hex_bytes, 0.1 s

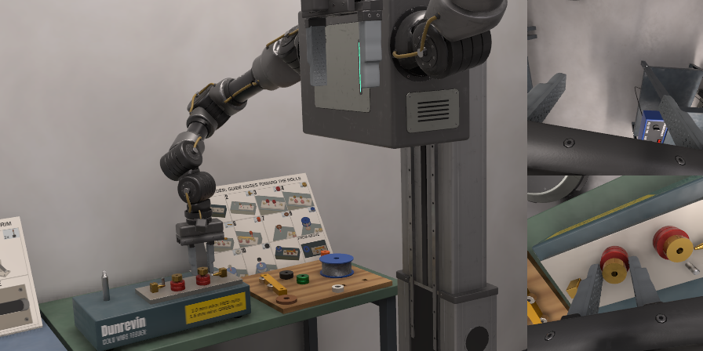R -181 522 1711, 0 100 0, -93 0 -38, 32. L 93 31 859, 0 100 0, 41 0 -91, 110. Base. Camera 1417, -1 17 99, 100 5 0

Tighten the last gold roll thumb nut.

8008008008007FF7B6FFC800800800800800800000800800800
